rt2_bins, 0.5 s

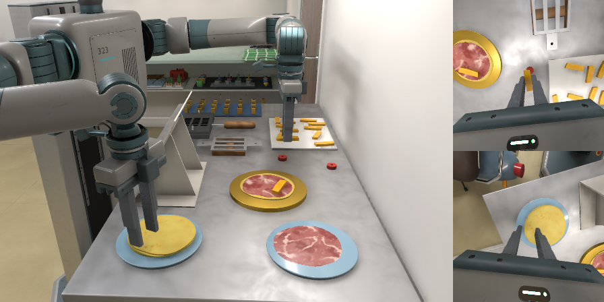R 499 -387 57, 0 5 -100, 0 100 5, 36. L 597 128 78, 0 1 -100, -43 90 1, 18. Camera 913 -831 478, -43 81 -41, 89 46 -2

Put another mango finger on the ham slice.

0 128 128 128 128 128 128 184 128 55 128 128 128 137 226
